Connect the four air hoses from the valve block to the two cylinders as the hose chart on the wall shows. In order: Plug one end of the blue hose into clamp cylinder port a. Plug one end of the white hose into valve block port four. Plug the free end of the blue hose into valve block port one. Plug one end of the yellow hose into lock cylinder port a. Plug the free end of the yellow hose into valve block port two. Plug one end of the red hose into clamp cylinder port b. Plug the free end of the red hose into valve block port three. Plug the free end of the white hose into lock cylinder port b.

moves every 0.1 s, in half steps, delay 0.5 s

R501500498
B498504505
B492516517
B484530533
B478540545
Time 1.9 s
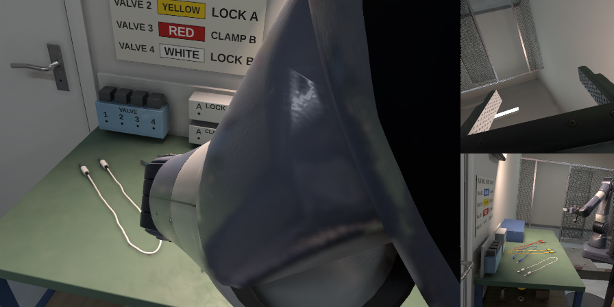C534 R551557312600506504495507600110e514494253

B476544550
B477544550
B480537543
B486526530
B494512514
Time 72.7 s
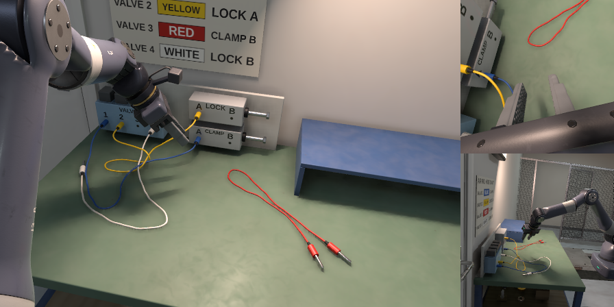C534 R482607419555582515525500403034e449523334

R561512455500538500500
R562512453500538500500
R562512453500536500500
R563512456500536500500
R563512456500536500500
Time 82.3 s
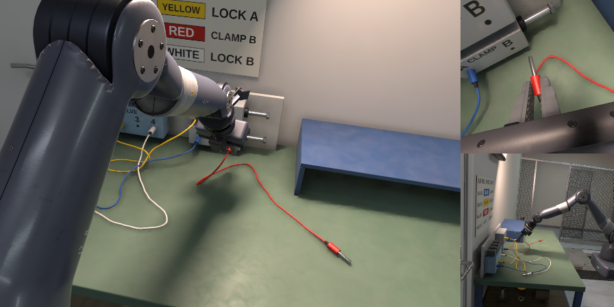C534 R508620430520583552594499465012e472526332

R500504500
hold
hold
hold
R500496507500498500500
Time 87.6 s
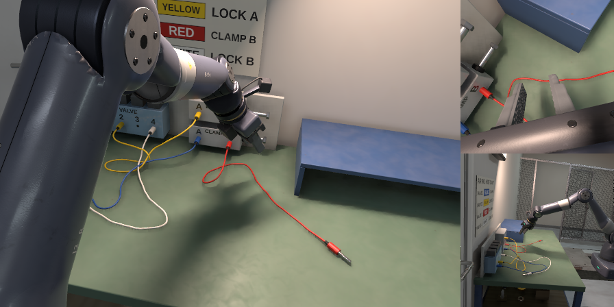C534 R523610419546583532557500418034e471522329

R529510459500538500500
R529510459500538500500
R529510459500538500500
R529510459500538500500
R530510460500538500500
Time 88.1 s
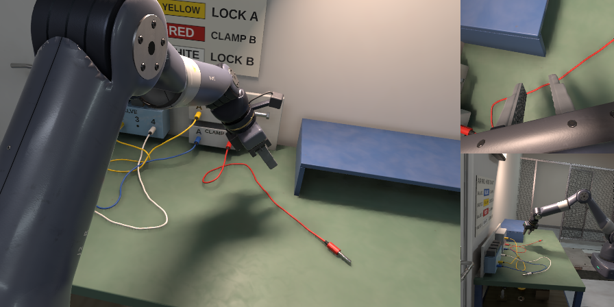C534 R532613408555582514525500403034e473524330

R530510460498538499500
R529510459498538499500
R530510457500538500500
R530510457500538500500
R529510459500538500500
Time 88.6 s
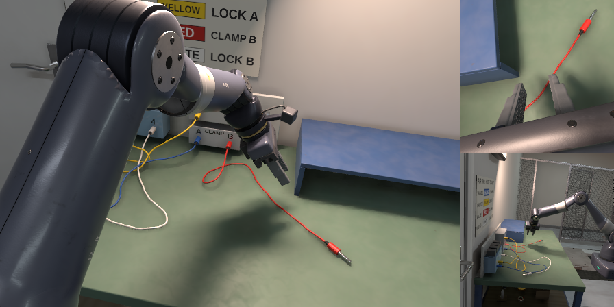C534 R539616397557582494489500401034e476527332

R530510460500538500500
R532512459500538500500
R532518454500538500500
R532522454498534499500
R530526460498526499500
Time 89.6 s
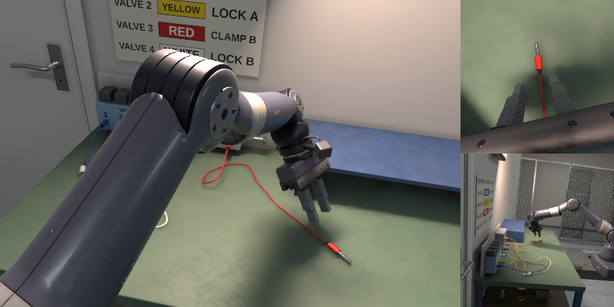C534 R556624375540581458427500431034e491541335

R500500497
hold
hold
R502506497501504498493
R505516493501506498500
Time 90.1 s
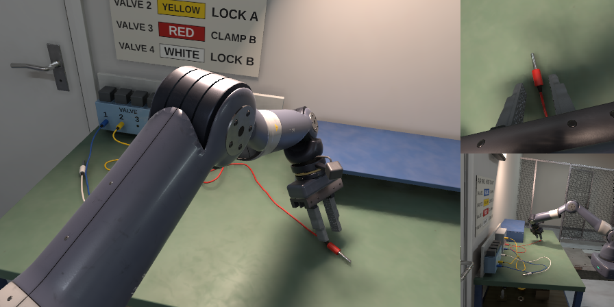C534 R560630370536581455422500437034e496545334

R508522489500506500500
R508524486
R506518487
R503510492
R501504496
hold
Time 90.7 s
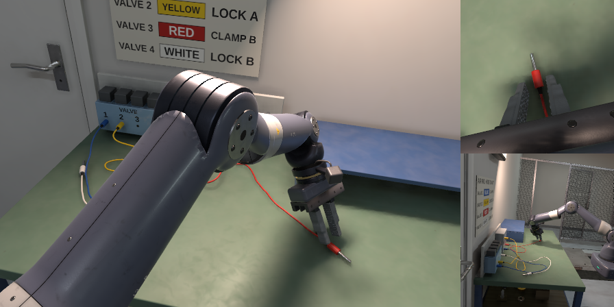C534 R561633369536581454421500439027e496546335

R500498497501500498473
hold
hold
R500498500
R500496500
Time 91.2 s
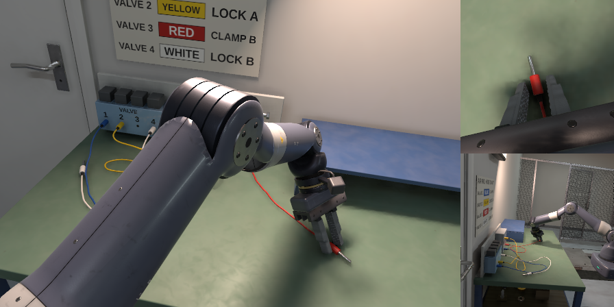C534 R562637367535581453420500440027e498548335

R498488499
R497476498
R489458502
R483448507
R480454508
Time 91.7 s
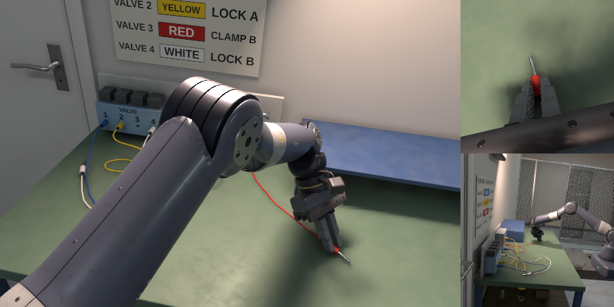C534 R562637367536581454420501440012e498548334

R484468506
R489480502
R494490501
hold
R498498499
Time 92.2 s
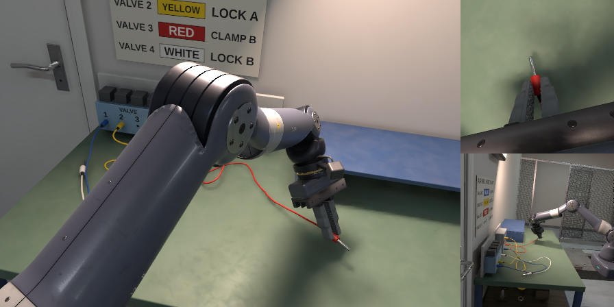C534 R560627369536581454420501440012e496544333

hold
hold
R492496501499496502500
R481494509499490502500
R466490520499482502500
R450486529502474501500
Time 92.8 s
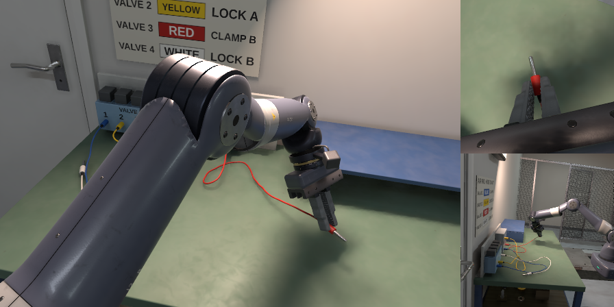C534 R558624370536581454420501440012e494541333

R439482535502468501500
R432482541500462500500
R430482544500462500500
R429482543502462501500
R430480541502462501500
R429480543500462500500
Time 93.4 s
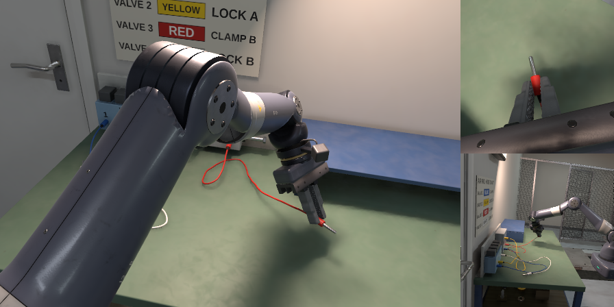C534 R551622374540581458428500430012e489537333

R430482544500462500500
R431482542502462501500
R432482541502462501500
R431482542500462500500
R431482542500462500500
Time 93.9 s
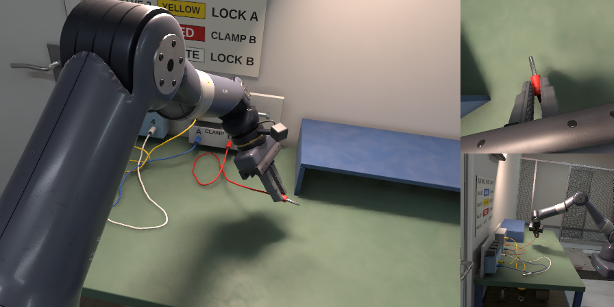C534 R533618386552582475457500410012e475527332

R431480539502462501500
R431480539502462501500
R432482541500462500500
R431482542500462500500
R431482542502462501500
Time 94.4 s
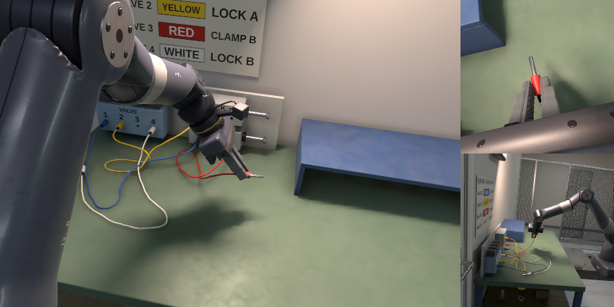C534 R514613398557582495492500400012e464522330

R431482542502462501500
R432482541502462501500
R431480542501462498500
R431480542500462500500
R431482542502462501500
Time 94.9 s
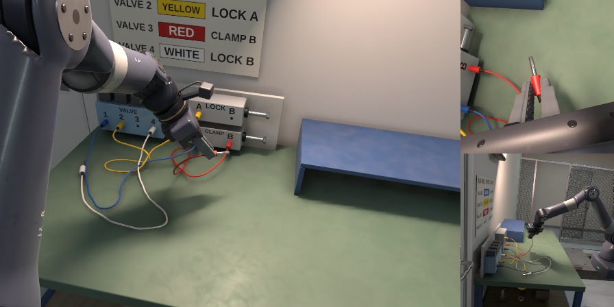C534 R495609410555582516528500404012e455518328

R434482542502462501500
R432480541500462500500
R432482541500462500500
R431482542502460501500
R431482542502462501500
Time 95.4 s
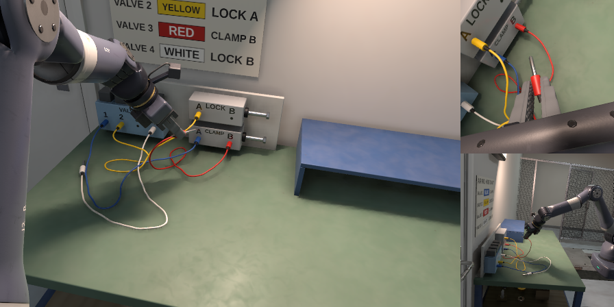C534 R476604422546582534560500420012e449517327

R432484541502462501500
R434492542500462500500
R442508537500466500500
R449530535502472501500
R467554526502480501500
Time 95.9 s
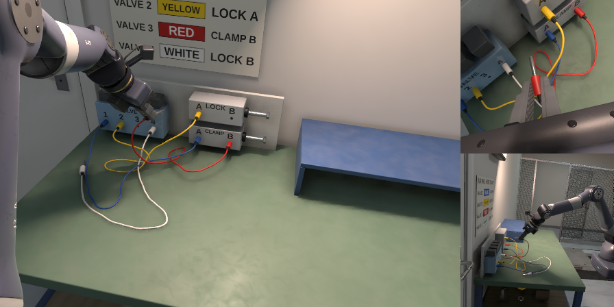C534 R458600434531582548584500446012e445518328

R486572517500490500500
R498580510
R501580506
R502564504
R503542502
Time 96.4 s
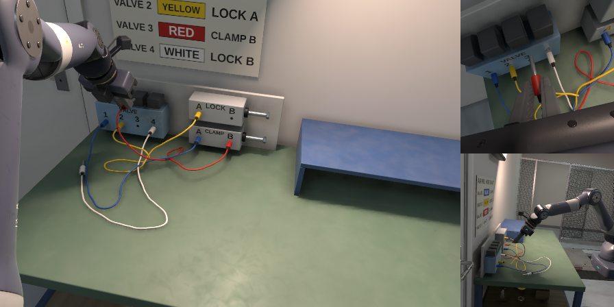C534 R441601445514582556597501475012e442524334

R503524500
R501512498
R501504498
hold
hold
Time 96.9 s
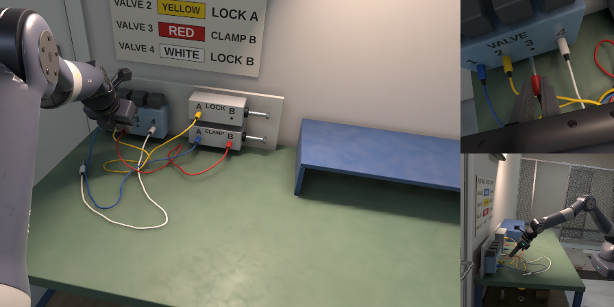C534 R439621449511582556598500480012e441534341

hold
hold
hold
R502498497
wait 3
R507500505500498500500
R508500513501496498500
R509502516
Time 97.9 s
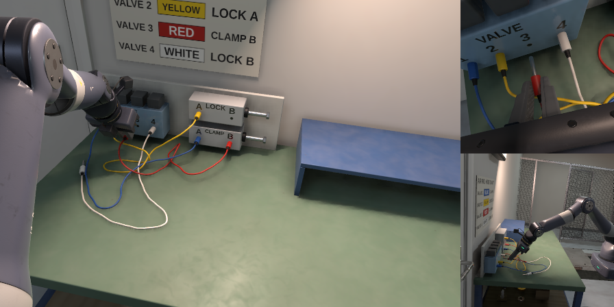C534 R439625449511582556598500480012e441536343

R507500515500498500500
R505498513
R504498515
R505496518
R507496522
R508498527
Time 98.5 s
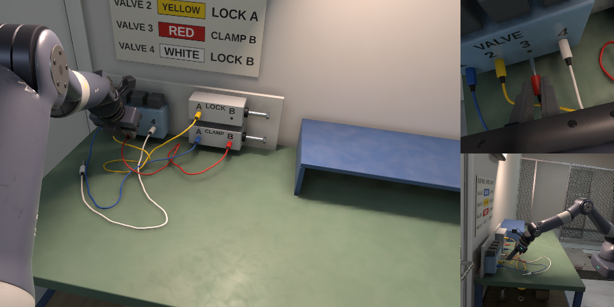C534 R441626452511582556598500481012e441538344

R507498529
R506498526503500500500
R507498525
R505498518
hold
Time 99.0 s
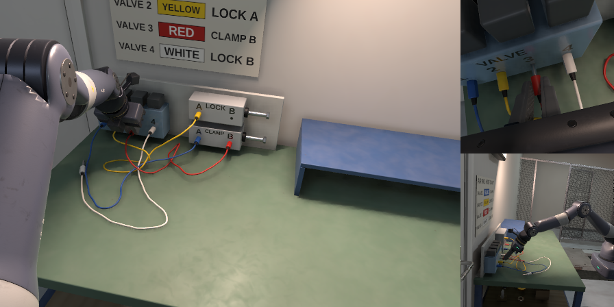C534 R442626457510582556598500482012e442543347

hold
R504498505
R503498500
R502498497
R501498496
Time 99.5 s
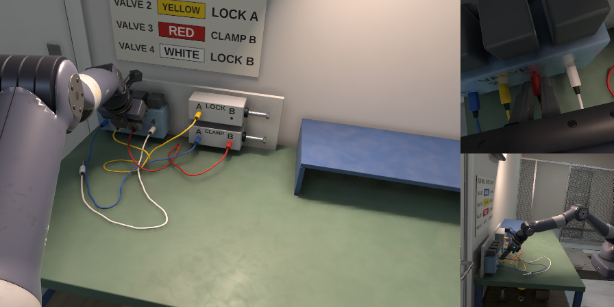C534 R442626461511583555598500482012e442549350

hold
hold
R501496496500500500522
hold
hold
hold
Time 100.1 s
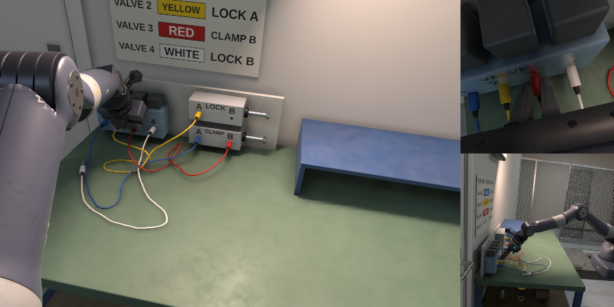C534 R442626461510582556598500482012e443547349

hold
hold
R502494494
R499486487
R494474474502498501500
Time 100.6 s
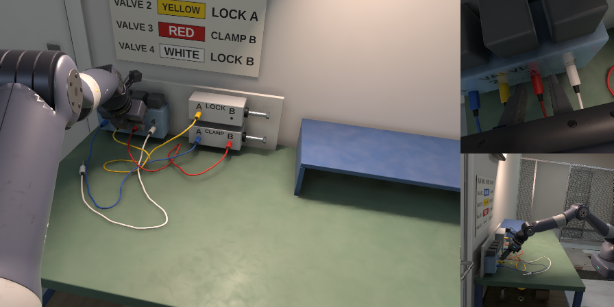C534 R442626461511582556598500482034e442547349

R485464455500494500500
R474464436500486500500
R462474422500480500500
R453488413500476500500
R448502414500474500500
R447510416499472502500
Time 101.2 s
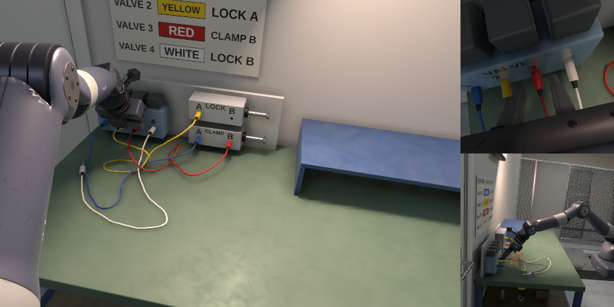C534 R441623458510582557598500482034e442543347

R449514423497472500500
R453514431500474500500
R460514442500478500500
R470514459500484500500
R478516475500488500500
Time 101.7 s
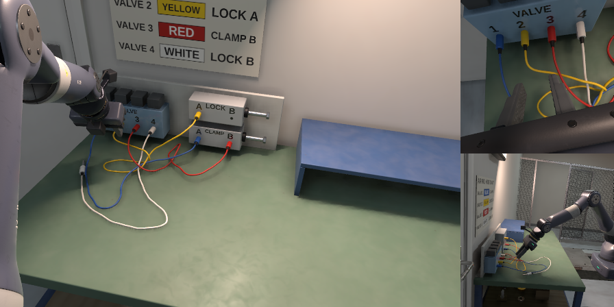C534 R430618438499581558600500501034e440524334

R488512486500492500500
R493510495
hold
R500502500
hold
